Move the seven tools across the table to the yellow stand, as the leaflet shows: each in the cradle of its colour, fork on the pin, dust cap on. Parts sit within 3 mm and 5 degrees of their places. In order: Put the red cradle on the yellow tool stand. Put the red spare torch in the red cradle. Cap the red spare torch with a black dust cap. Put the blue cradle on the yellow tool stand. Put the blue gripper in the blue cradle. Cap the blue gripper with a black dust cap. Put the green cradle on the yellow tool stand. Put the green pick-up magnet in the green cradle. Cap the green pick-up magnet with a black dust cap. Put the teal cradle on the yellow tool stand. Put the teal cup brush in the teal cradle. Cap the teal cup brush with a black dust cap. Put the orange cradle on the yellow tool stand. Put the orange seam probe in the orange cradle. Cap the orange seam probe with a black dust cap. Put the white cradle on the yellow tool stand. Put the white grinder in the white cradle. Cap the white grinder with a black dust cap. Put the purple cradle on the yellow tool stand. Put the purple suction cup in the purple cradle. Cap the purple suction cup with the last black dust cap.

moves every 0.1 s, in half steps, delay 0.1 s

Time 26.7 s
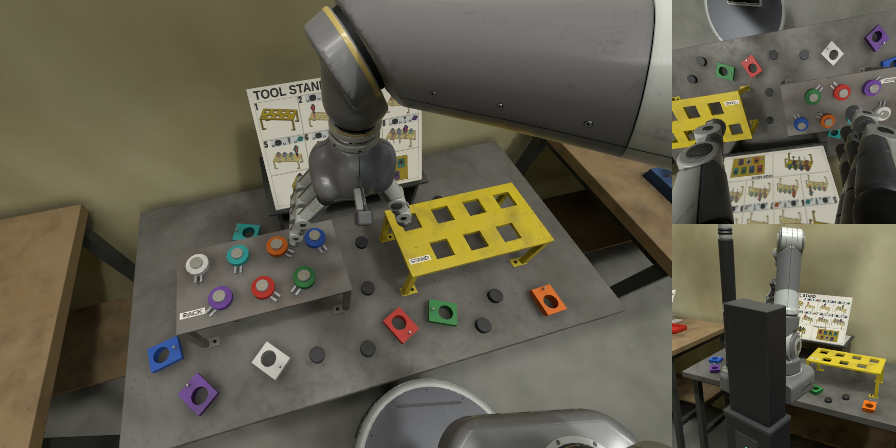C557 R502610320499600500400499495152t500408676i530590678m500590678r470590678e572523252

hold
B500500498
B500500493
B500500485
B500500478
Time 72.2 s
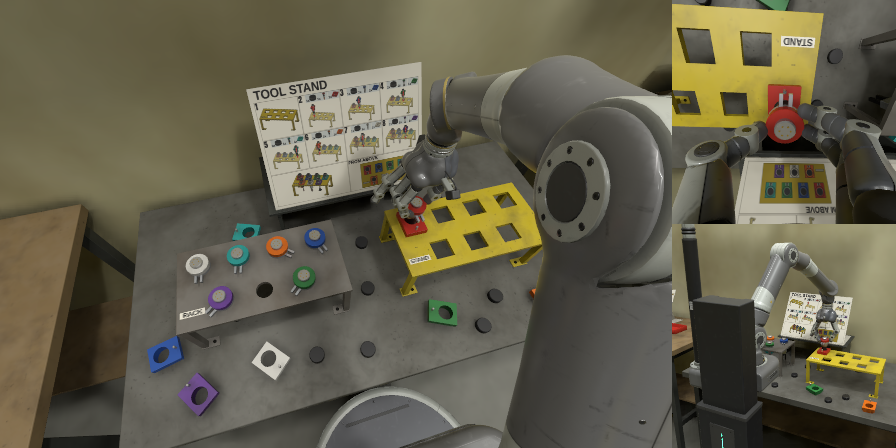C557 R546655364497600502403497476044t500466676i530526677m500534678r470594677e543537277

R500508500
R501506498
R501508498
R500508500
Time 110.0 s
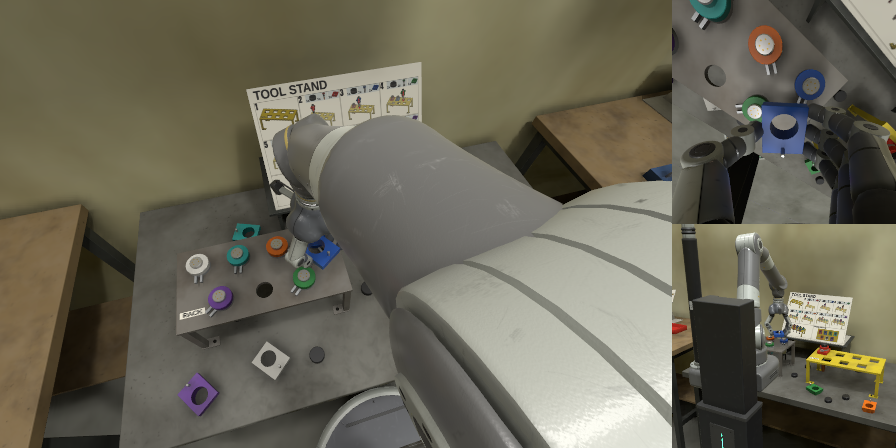C557 R490650331500600501566499575053t500461675i530537678m500537678r470537678e517528251

R589500541501532498500
R588500542501532498500
R590498543500532500500
R591500541502532501500
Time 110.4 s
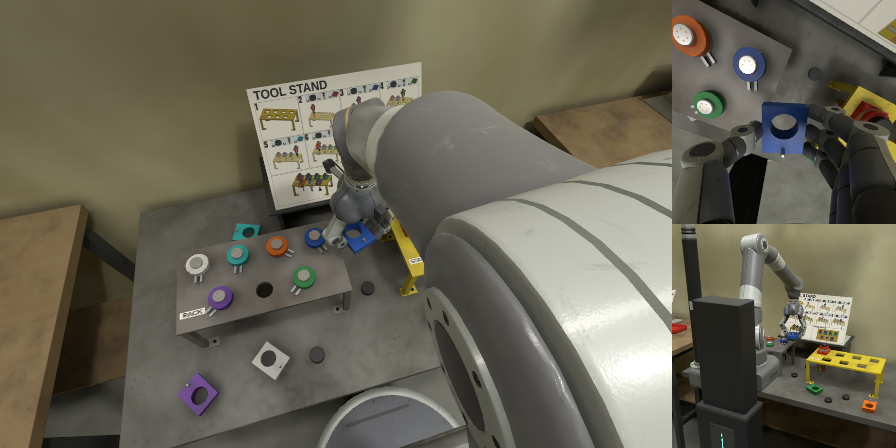C557 R510650340500600501583499556053t500461675i530537678m500537678r470537678e520529256

R591502541503532499500
R591500541501532498500
R591498541500530500500
R593498542500518500500
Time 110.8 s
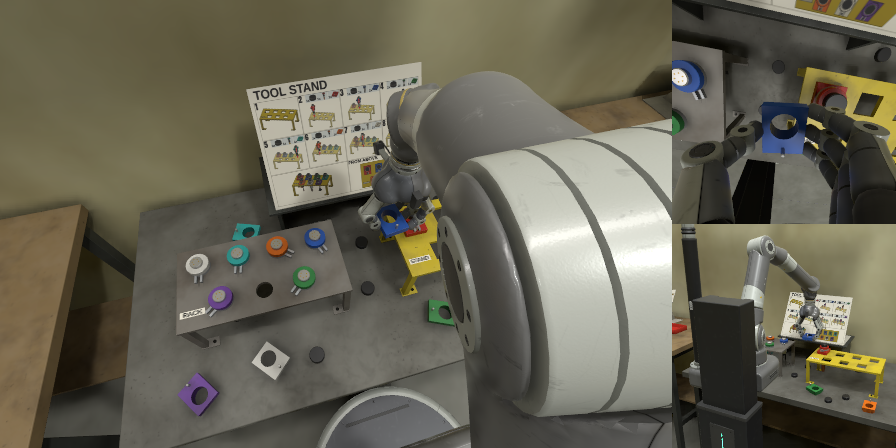C557 R531650350500600501594499533053t500461675i530537678m500537678r470537678e523532264

R594498540501508498500
R593498542
R593500542
R592516540e528532551
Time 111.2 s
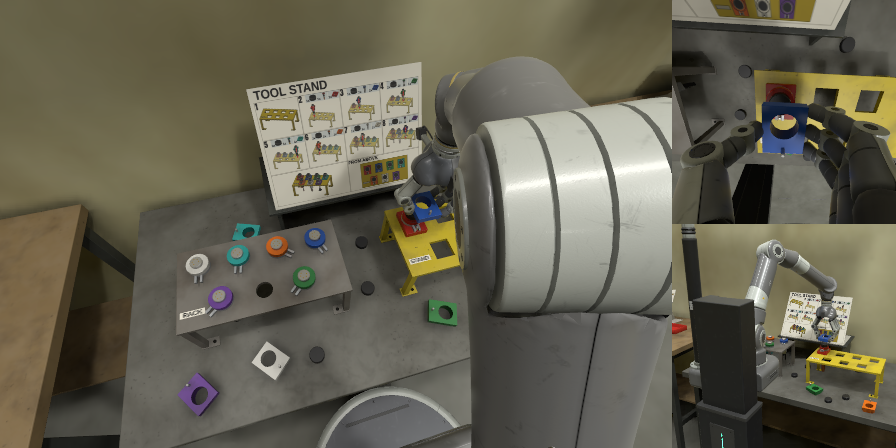C557 R552650359501600501597499524053t500461675i530537678m500537678r470537678e528537274

R583534536
R550554521
R519564511
R504556502
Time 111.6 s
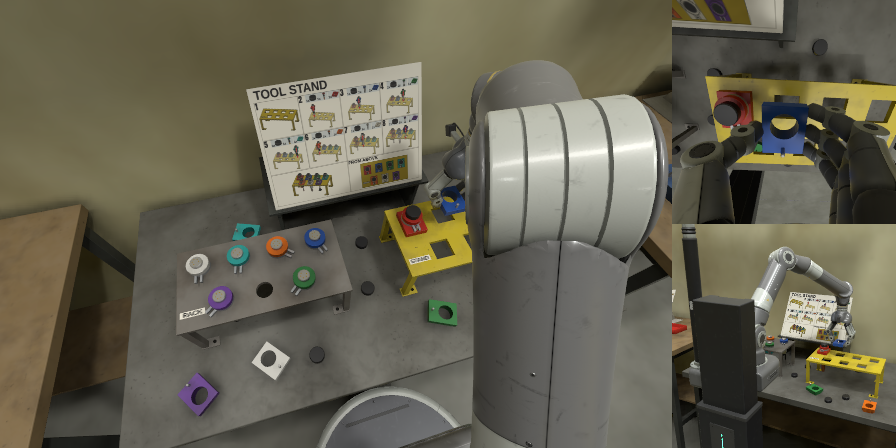C557 R569657367500600500597500525053t500461675i530537678m500537678r470537678e534544285

R498540499
R497520497
hold
hold
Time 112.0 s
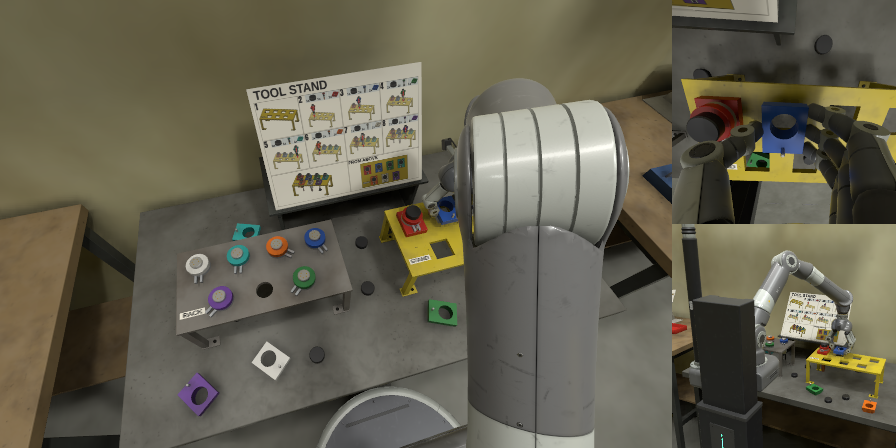C557 R569667367501600500597499525053t500461675i530537678m500537678r470537678e534548288

hold
hold
R500500500
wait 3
R500500500
R500502500
R502504501497500501500
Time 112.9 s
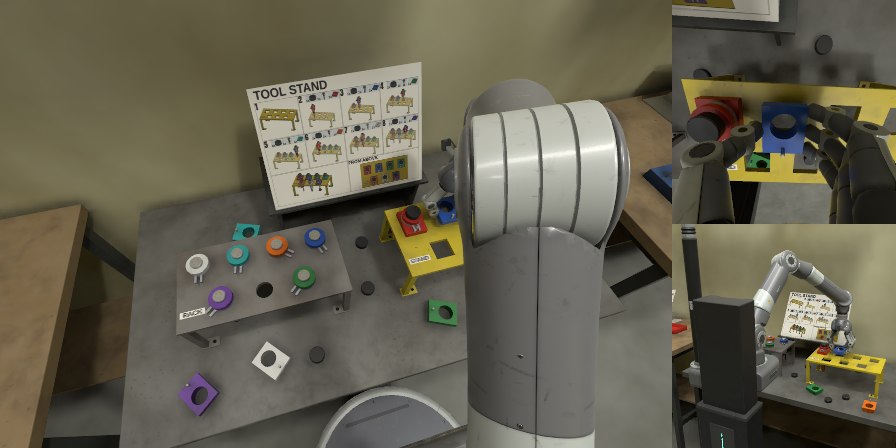C557 R569667367501600501597499525053t500461675i530537678m500537678r470537678e534548288

R503504499
R501504498498498499500
R499502497
hold
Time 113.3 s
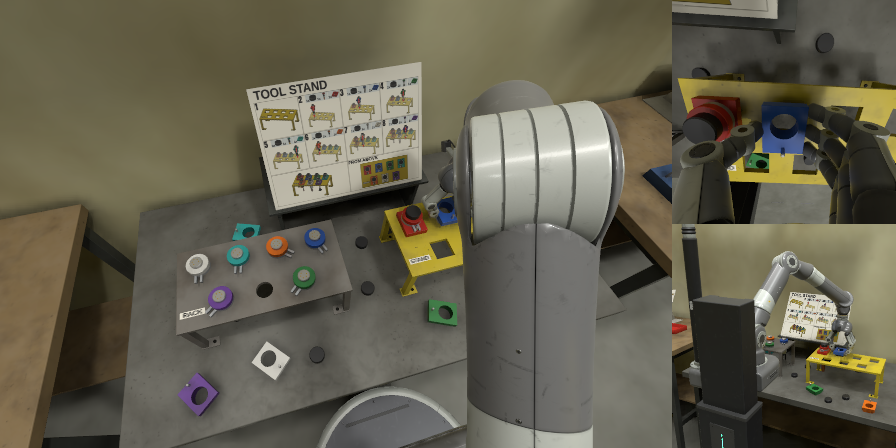C557 R569668367501600499597499525053t500461675i530537678m500537678r470537678e534549289

hold
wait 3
R502500501
R503500499
R503502499
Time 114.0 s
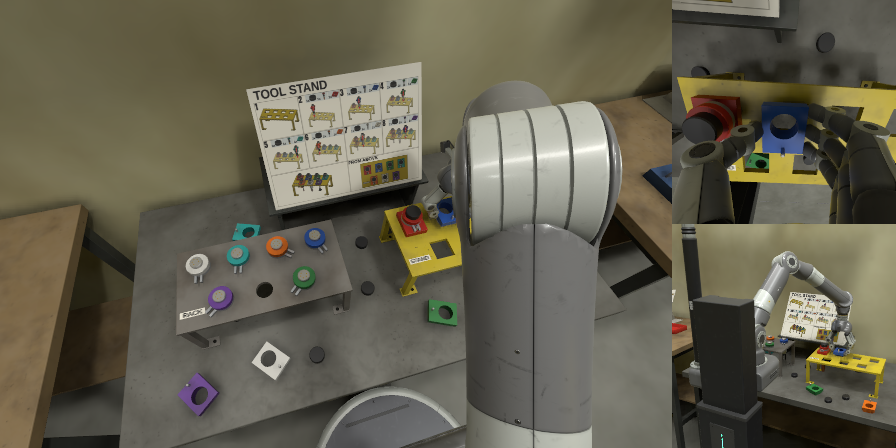C557 R569668367501600499597499525053t500461675i530537678m500537678r470537678e534549289

R502504501
hold
R498502499
R498502499
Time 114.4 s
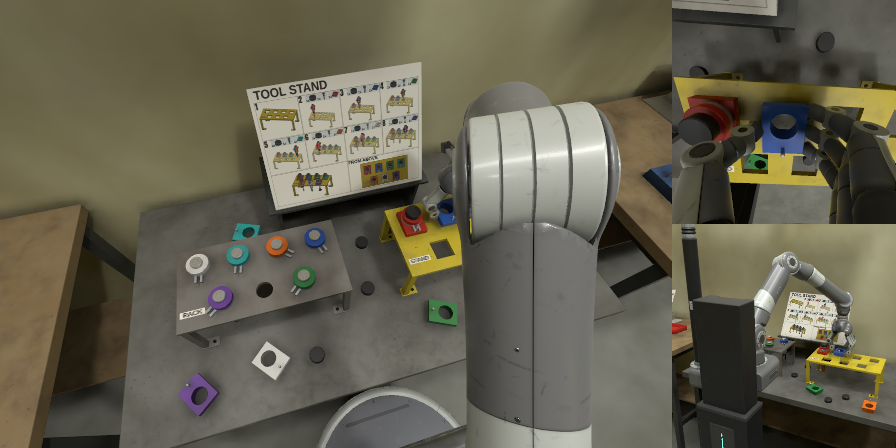C557 R570669367501600499597499525053t500461675i530537678m500537678r470537678e534549290

R500504500
R500504500
R500504500
R500504500
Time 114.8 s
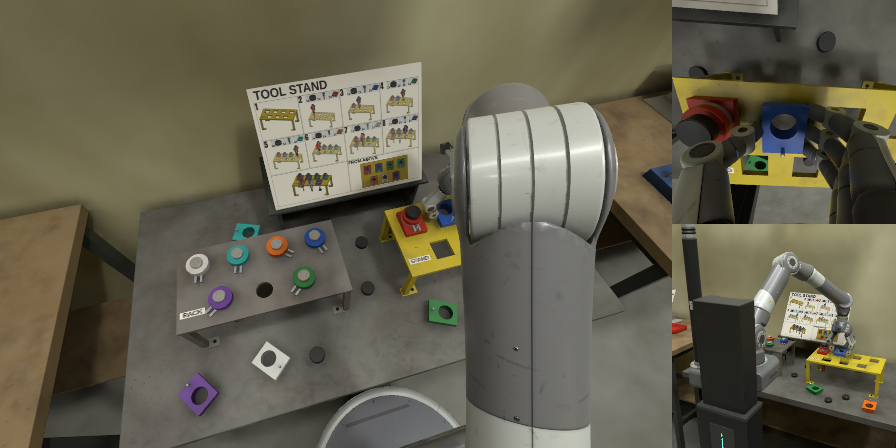C557 R569670367501600499597499525053t500461675i530537678m500537678r470537678e534549290

R500504500
R501504498
R501504498
hold
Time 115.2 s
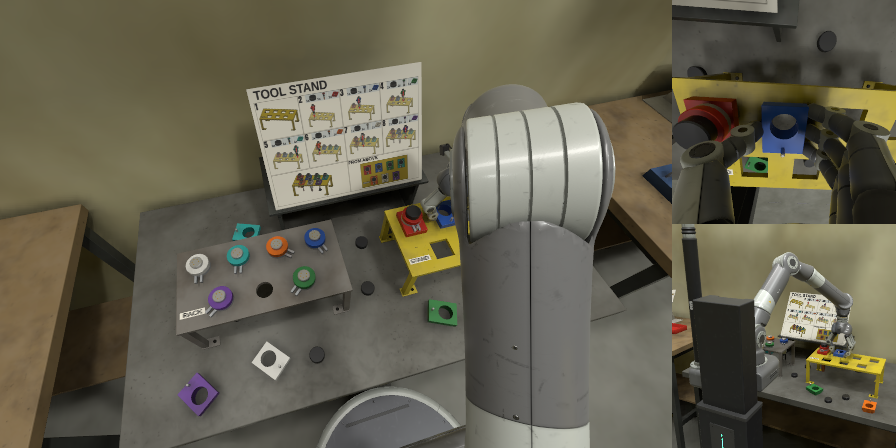C557 R569671367501600499597499525053t500461675i530537678m500537678r470537678e534550290

hold
Rt500508499i500495499m500495499r500495499
Rt500499500i500499500m500499500r500499500
Rt500498500i500502500m500502500r500502500
Rt500498500i500503500m500503500r500503500
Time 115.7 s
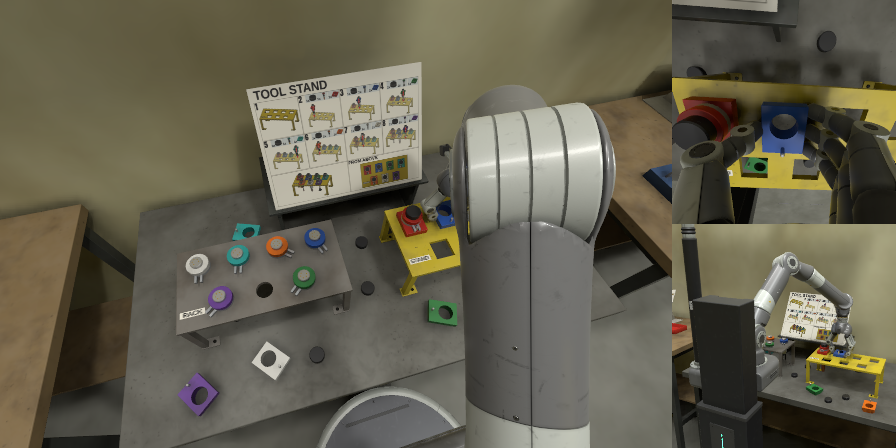C557 R569671367501600500597499525054t500460676i530537678m500537678r470537678e534550290

Rt500497500i500505500m500505500r500505500
Rt500497500i500505500
Rt500497500i500505500m500503500r500503500
Ri500505501
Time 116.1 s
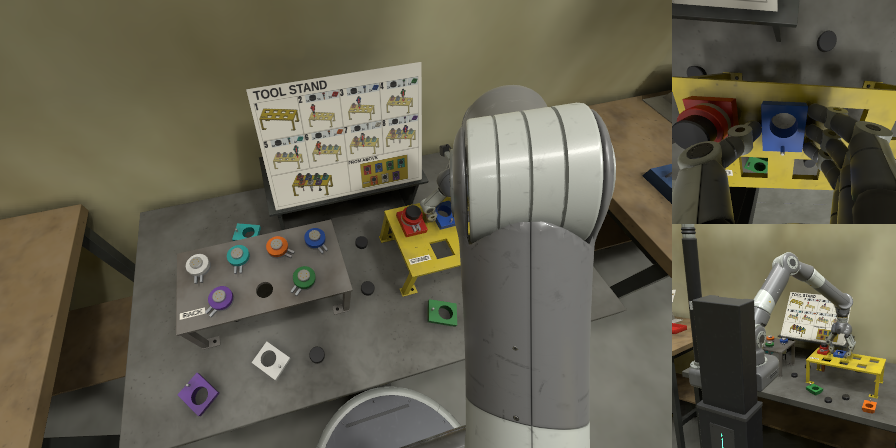C557 R569671366501600500597499525061t500457676i530540678m500541678r470541678e534550290

hold
hold
Ri500503500
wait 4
Ri500501501
hold
Ri500500501
hold
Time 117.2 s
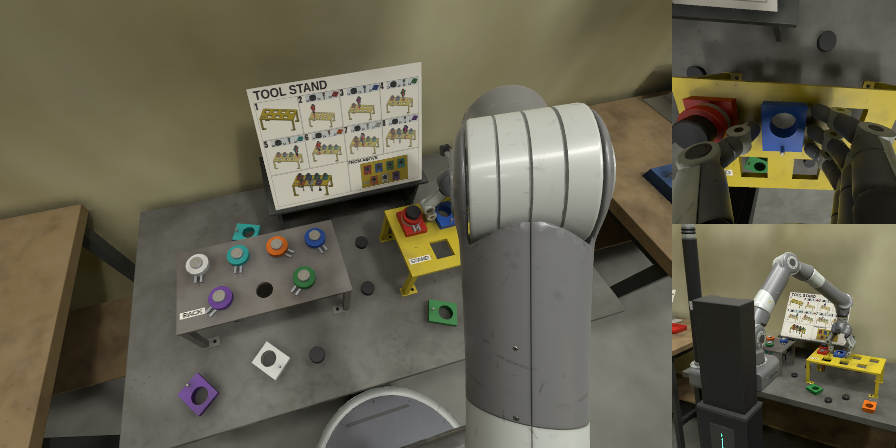C557 R569671366501600500597499525064t500455676i530544678m500542678r470542678e534550290

R500492500
R502474501
R500450500i500499500m500501500r500501500
R496432498i500499499
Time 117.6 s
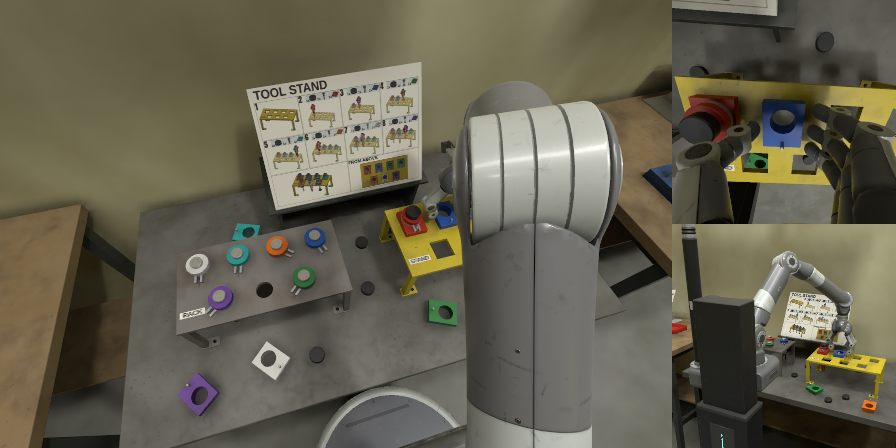C557 R570668366501600499597499525064t500455676i530544679m500542678r470542678e534549289

R493436497500492500500
R493460497500478500500
R492478494498470499500
R488484493497468501500
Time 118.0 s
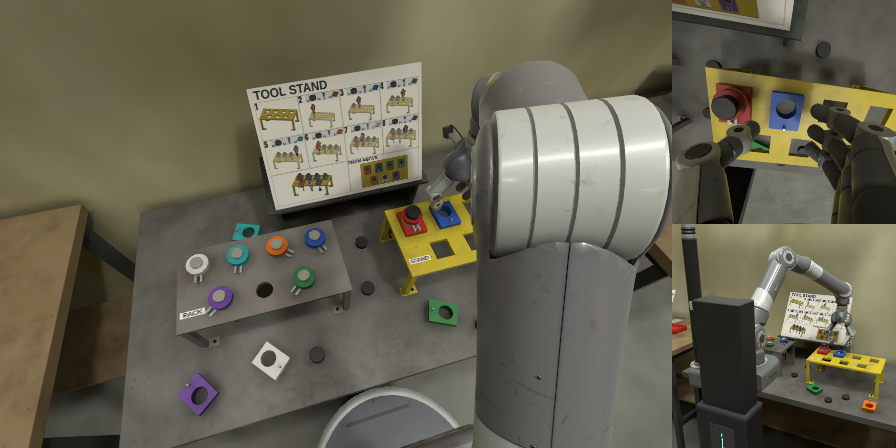C557 R568655366501600500593499536064t500455676i530543678m500543678r470543678e534543284

R487484490499468502500
R487486490500468500500
R485488489500468500500
R481490488500468500500
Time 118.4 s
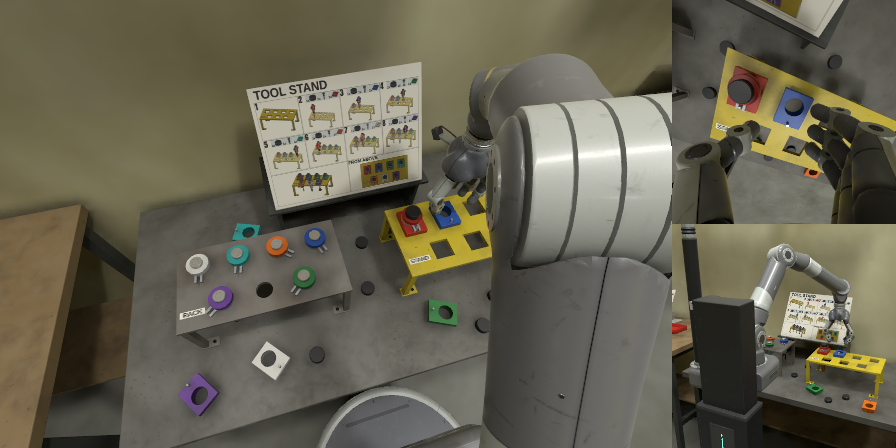C557 R565652364501600500581499558064t500455676i530543678m500543678r470543678e535540280

R482490486500468500500
R481490488499470502500
R483492488499472502500
R486492492500474500500
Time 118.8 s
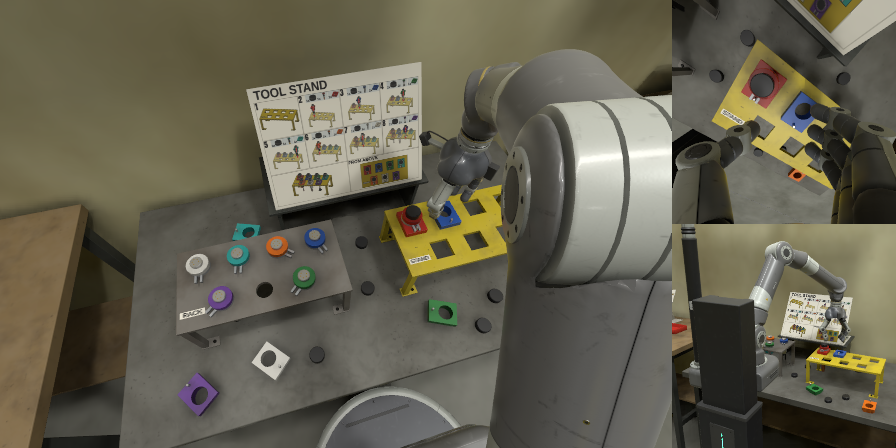C557 R561650360500600500565500576064t500455676i530543678m500543678r470543678e536537276

R488492493500478500500
R490494493500484500500
R495496496500492500500
hold
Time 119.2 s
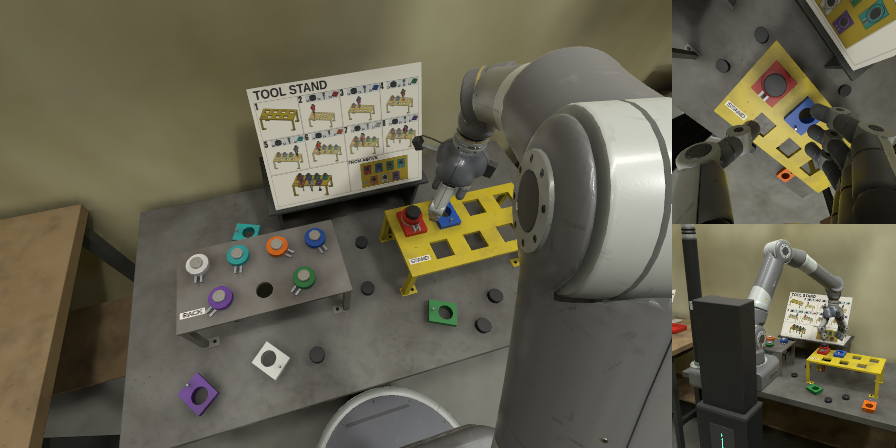C557 R559648359501600501553499585064t500455676i530543678m500543678r470543678e537535273

hold
hold
R492500499500492500500t500498500i500502500m500502500r500502500
R482500497500482500500
R472500494500472500500
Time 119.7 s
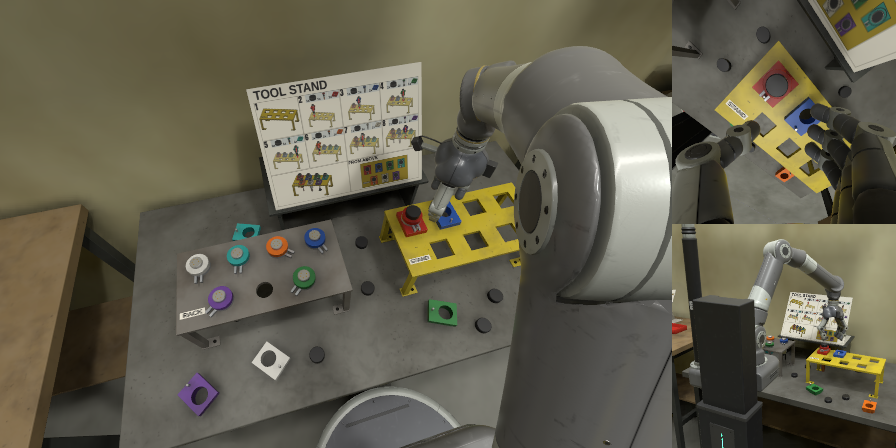C557 R558648359501600501550499587065t500455676i530543678m500543678r470543678e537535273

R467500497500466500500
R463500495500464500500
R463500495500462500500
R464498493500462500500
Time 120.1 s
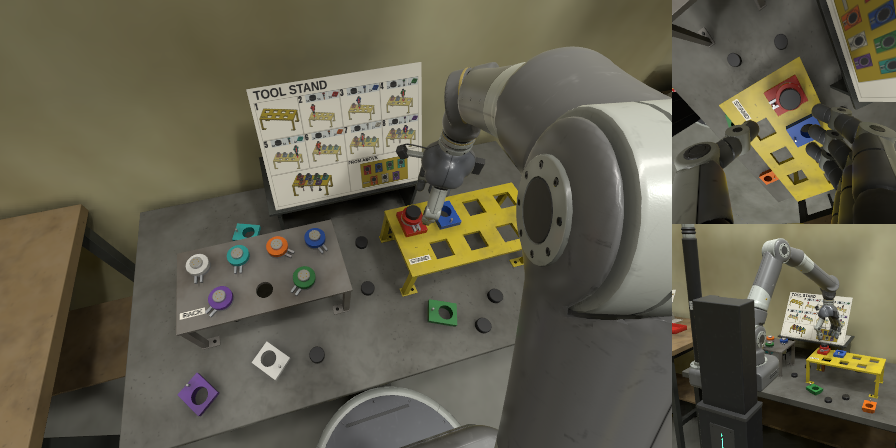C557 R551648358500600501527499596067t500454676i530545678m500544678r470544678e536533271

R466498494500464500500
R463500495500464500500
R463500495499464502500
R460500496497464501500
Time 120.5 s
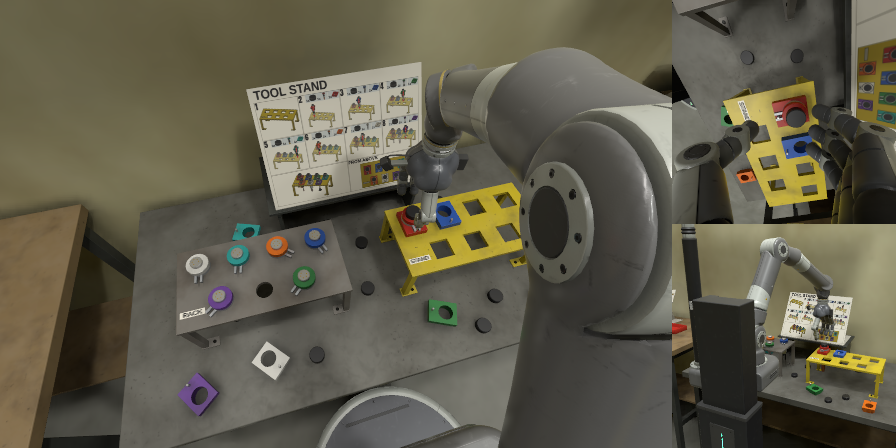C557 R543648356500600501498499600067t500454676i530545678m500544678r470544678e535532269

R463500495500462500500
R464500493500462500500
R464498493500464500500
R465500496500464500500
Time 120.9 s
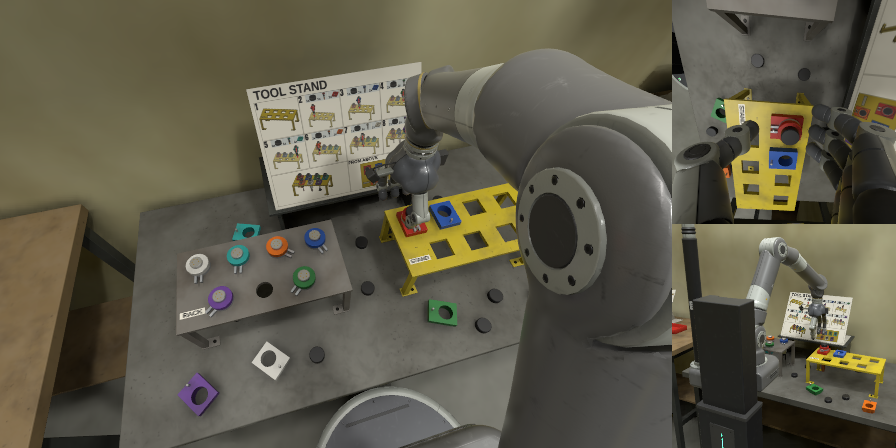C557 R534648355500600501469499595067t500454676i530545678m500544678r470544678e535532268

R462500497500462500500
R463498495500462500500
R463498495500464500500
R463500495500464500500
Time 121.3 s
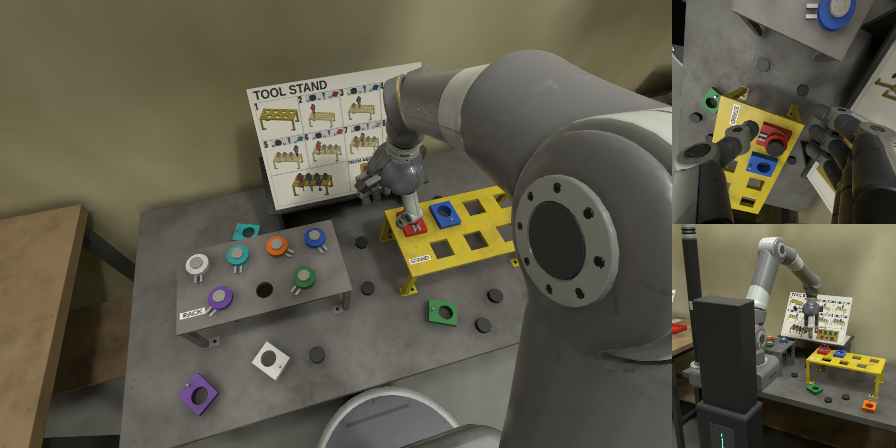C557 R526648354500600501443499582067t500454676i530545678m500544678r470544678e534531267

R464500498500464500500
R465500496500464500500
R463500495500464500500
R462500492498462499500
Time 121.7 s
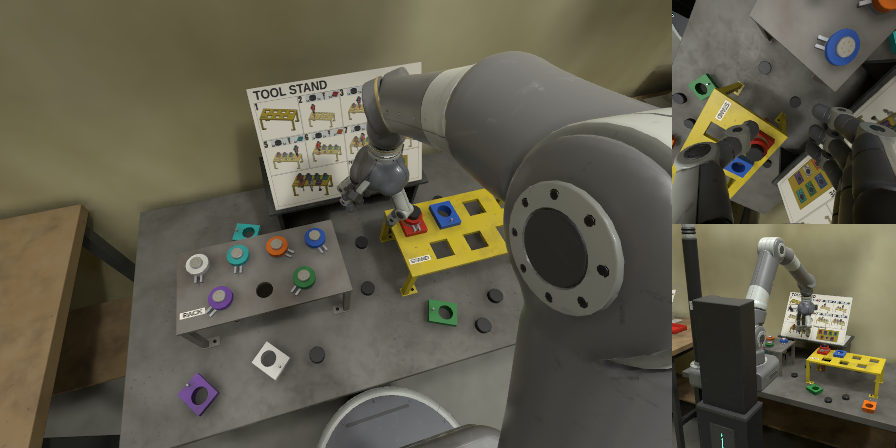C557 R518648353500600501422500563067t500454676i530545678m500544678r470544678e533532267

R464500493498462499500
R463500495499464502500
R463498495499464502500
R463498495500464500500
